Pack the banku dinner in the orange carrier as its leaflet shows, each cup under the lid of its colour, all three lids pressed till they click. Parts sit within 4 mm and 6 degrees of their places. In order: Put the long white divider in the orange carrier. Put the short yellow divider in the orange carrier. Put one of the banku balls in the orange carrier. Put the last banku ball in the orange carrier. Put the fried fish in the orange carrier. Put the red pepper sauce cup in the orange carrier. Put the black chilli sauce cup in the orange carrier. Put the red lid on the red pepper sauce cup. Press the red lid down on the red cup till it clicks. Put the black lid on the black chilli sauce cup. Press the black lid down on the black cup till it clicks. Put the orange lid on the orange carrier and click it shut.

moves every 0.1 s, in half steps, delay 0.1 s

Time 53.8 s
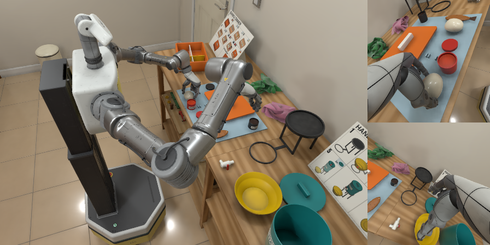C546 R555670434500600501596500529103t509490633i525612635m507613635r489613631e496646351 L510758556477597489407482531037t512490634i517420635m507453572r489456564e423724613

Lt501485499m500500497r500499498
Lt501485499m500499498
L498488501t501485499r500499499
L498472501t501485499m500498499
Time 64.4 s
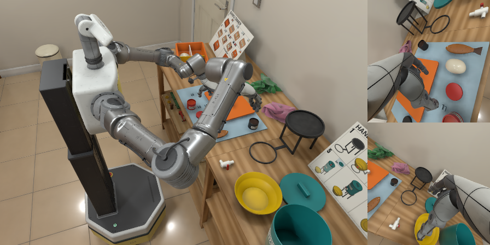C546 R555670434500600501596500529103t509490633i525612635m507613635r489613631e496646351 L535735518487597518407482531049t511494634i516404635m507453580r489456571e473712587

L516516406505526496500
L512530422502524496500
L507536457500514497500
L497534490499506498500
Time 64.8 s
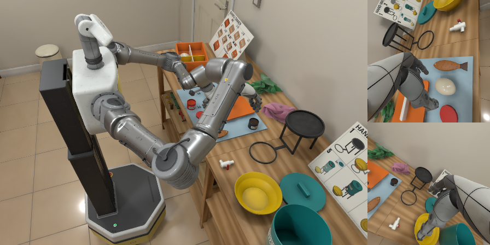C546 R555670434500600501596500529103t509490633i525612635m507613635r489613631e496646351 L539738497493597524414482547049t511494634i516404635m507453580r489456571e482710573

L495520504
L497506505
hold
hold
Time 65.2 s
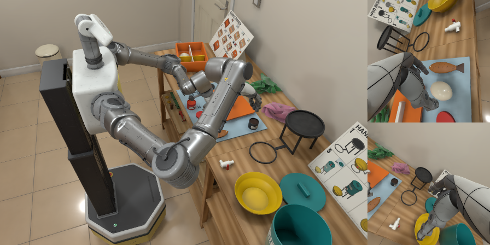C546 R555670434500600501596500529103t509490633i525612635m507613635r489613631e496646351 L539743496494597524415482550049t511494634i516404635m507453580r489456571e481713572

hold
hold
L497500505
L497500505
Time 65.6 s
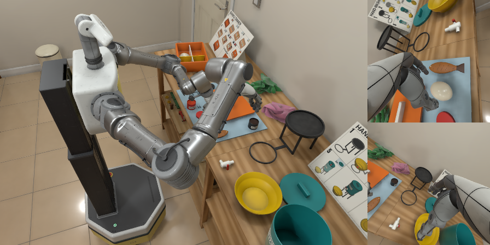C546 R555670434500600501596500529103t509490633i525612635m507613635r489613631e496646351 L539743496494597524415482550049t511494634i516404635m507453580r489456571e481713572

hold
hold
L496520501
L494542502
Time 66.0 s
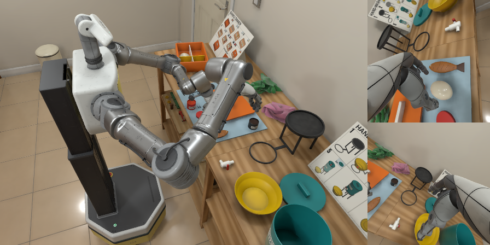C546 R555670434500600501596500529103t509490633i525612635m507613635r489613631e496646351 L539743496494597524415482550049t511494634i516404635m507453580r489456571e480713573

L492550506502502499500
L492548509
L494542512
L496532511
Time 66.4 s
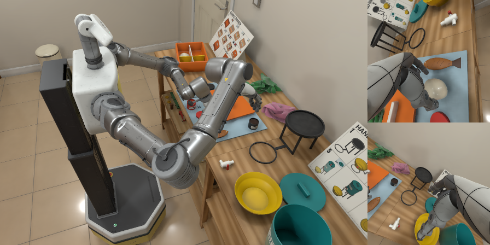C546 R555670434500600501596500529103t509490633i525612635m507613635r489613631e496646351 L538753497494597525415482550049t511494634i516404635m507453580r489456571e477718573

L496518508
hold
hold
hold
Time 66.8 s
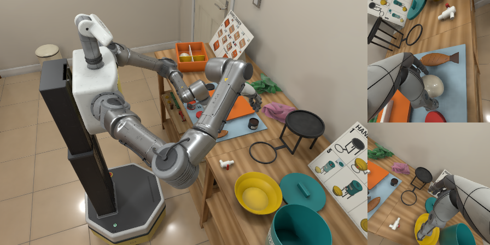C546 R555670434500600501596500529103t509490633i525612635m507613635r489613631e496646351 L538758499494597525415482550049t511494634i516404635m507453580r489456571e475721574

hold
L500498500t500499500i500501500
L503498500t501495500i500505500
L500498500498500501500
Lt501496500i500505500
L498498501500500500500t500496500i500505500
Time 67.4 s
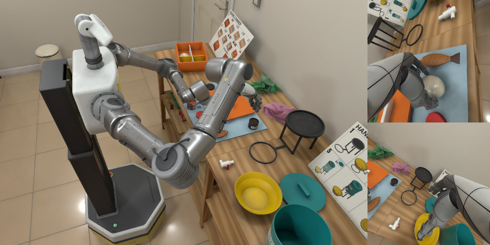C546 R555670434500600501596500529103t509490633i525612635m507613635r489613631e496646351 L538758499494597524416482550044t512491634i516408635m507453580r489456571e475720574

Li500505500
Lt500501500i500505500
Li500505500
Li500505500
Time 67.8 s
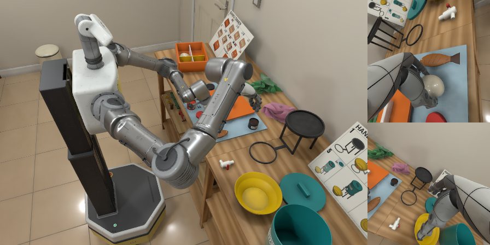C546 R555670434500600501596500529103t509490633i525612635m507613635r489613631e496646351 L539758499494597524416482550039t512490634i516415636m507453580r489456571e475720574

Lt500497500i501503500
Lt500491500i501507499m500500498r500500498
Lt501486499i502512498m500500496r500500497
Lt500486499i501513498r500500497
Lt501485499i501514498m500500497r500500497
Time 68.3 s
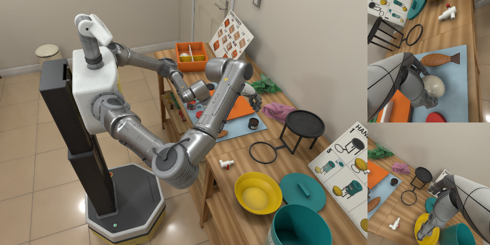C546 R555670434500600501596500529103t509490633i525612635m507613635r489613631e496646351 L539758499494597524416482550036t512488634i517418635m507453578r489456569e475720574

Lt501485499m500500497r500500497
Lt501485499m500500497r500500497
L496494501t501485499m500500497r500499497
L497478502t501485499m500500497r500499497
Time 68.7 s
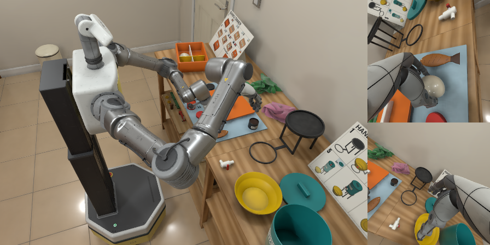C546 R555670434500600501596500529103t509490633i525612635m507613635r489613631e496646351 L539758499494597524416482550036t512488634i517419635m507453574r489456565e475720574

L498456501t501485498m500500497r500499497
L498432501t501485498m500500497
L497414505t501485498m500499498r500499498
L493408521t501486499m500499498e519448518
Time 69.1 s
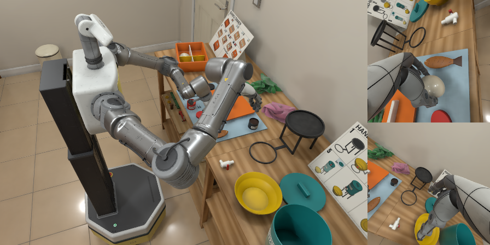C546 R555670434500600501596500529103t509490633i525612635m507613635r489613631e496646351 L539750499494597524416482550035t512487634i517418635m507453570r489455561e478717574

L489416541t501486499m500499499r500498499
L483442572500502500500t501486499m500499499
L478468596t501486499
L477486610500504503500t501486499
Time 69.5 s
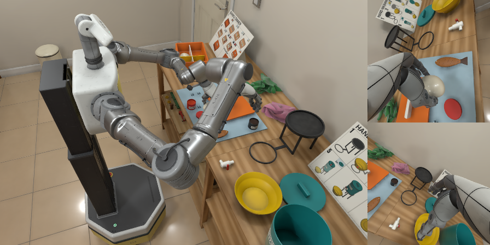C546 R555670434500600501596500529103t509490633i525612635m507613635r489613631e496646351 L537733507495597524416483551036t512487634i517418635m507452568r489453560e478708582

L476494613501504502500t501486499
L474498612500504500500t501486499
L472496611t501486499
L472496611501502502500t501486499
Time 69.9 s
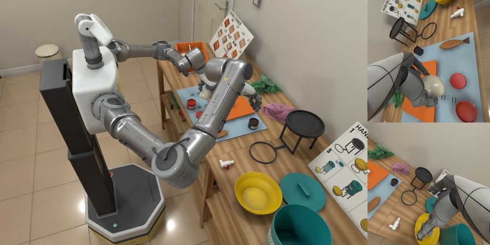C546 R555670434500600501596500529103t509490633i525612635m507613635r489613631e496646351 L532732531495597524417483554036t512487634i517418635m507451568r489453560e464706600

L474500609501504502500t501486499
L474502609t501486499
L474502609500502500500t501486499
L472500611500504500500t501486499
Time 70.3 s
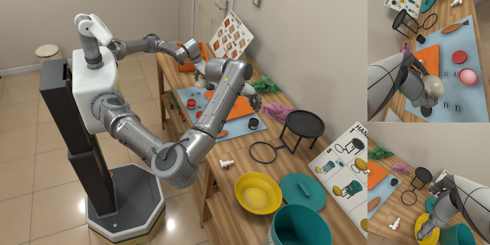C546 R555670434500600501596500529103t509490633i525612635m507613635r489613631e496646351 L527732554496597524419482555036t512487634i517418635m507451568r489453560e447703614

L470500610501504502500t501486499
L471500609501502502500t501486499
L475502611500502500500t501486499
L477500610500504500500t501486498
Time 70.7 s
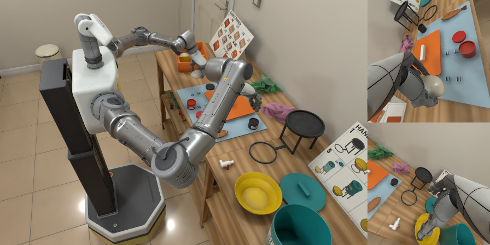C546 R555670434500600501596500529103t509490633i525612635m507613635r489613631e496646351 L521733578496597525420482558036t512487634i517418635m507451568r489453560e429697624

L478498608t501486498
L477498610501502502500t501486499
L474498609501504502500t501486499
L474498609t501486499
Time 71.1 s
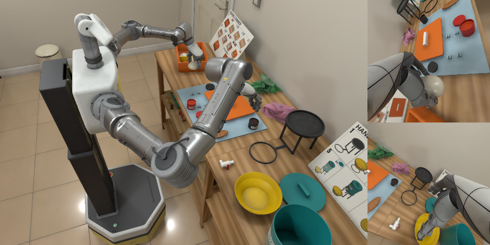C546 R555670434500600501596500529103t509490633i525612635m507613635r489613631e496646351 L517733602496597524422482560036t512487634i517418635m507451568r489453560e416690628

L476496608502502499500t501486499
L473496608502504499500t501486499
L474496607t501486499
L474498607501502502500t501486499
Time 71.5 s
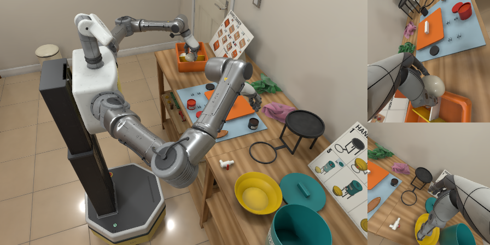C546 R555670434500600501596500529103t509490633i525612635m507613635r489613631e496646351 L512733626498597525424482562036t512487634i517418635m507451568r489453560e408685630

L474498609501504502500t501486499
L472496611t501486499
L473494608502502499500t501486499
L472496603503504500500t501486499
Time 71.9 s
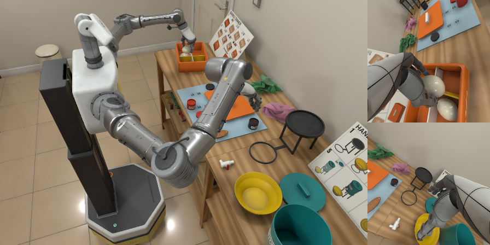C546 R555670434500600501596500529103t509490633i525612635m507613635r489613631e496646351 L506733650498597524425482564036t512487634i517418635m507451568r489453560e408683630

L474498599t501486499
L480500579501502502500t501486498
L485500555t501486498
L490498533t501486499
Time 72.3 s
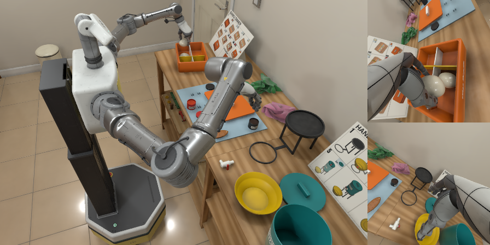C546 R555670435500600501596500529103t509490633i525612635m507613635r489613631e496646351 L501733672499597524427483566036t512487634i517418635m507451568r489453560e414683630

L495496519t501487499
L497496512503502500500t501486499
L496498511t501486499
L495498514t501486499
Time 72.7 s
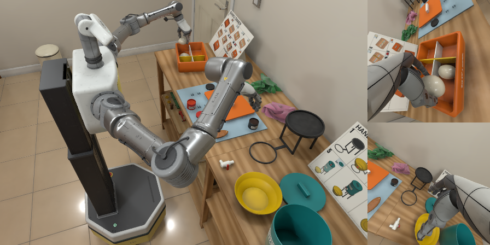C546 R555670434500600501596500529103t509490633i525612635m507613635r489613631e496646351 L500734678499597524427482566036t512487634i517418635m507451568r489453560e418683629

L495498514t501486499
L495496507t501486499
Lt501486499
Lt501486499
